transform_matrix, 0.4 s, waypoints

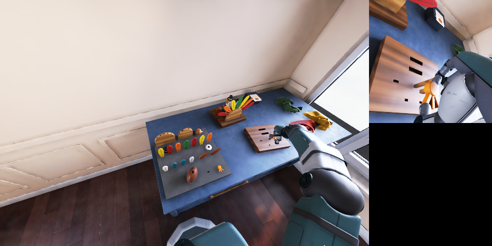R 669 455 178, 14 -12 -98, 64 77 0, 23, tips 16 21 106, 17 72 108, 6 45 63. Base. Head 70 50. Camera -32 246 855, 22 60 -77, 94 -34 0
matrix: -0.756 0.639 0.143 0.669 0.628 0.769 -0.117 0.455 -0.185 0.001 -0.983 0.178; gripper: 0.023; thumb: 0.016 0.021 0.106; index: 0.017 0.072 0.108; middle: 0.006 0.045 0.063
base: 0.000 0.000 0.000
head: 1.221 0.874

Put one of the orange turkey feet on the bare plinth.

matrix: -0.755 0.639 0.144 0.668 0.628 0.769 -0.117 0.455 -0.186 0.002 -0.983 0.178; gripper: 0.007; thumb: 0.017 0.027 0.105; index: 0.018 0.065 0.105
base: 0.075 0.000 -0.001
